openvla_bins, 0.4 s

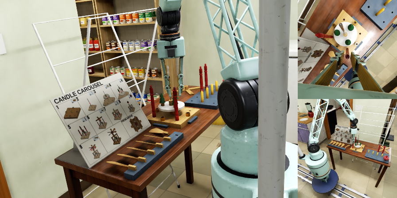R 119 -38 1380, 11 95 30, 99 -8 -9, 30. Base. Camera 579, -11 -94 -31

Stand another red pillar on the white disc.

128 128 128 128 128 128 49 128 128 128
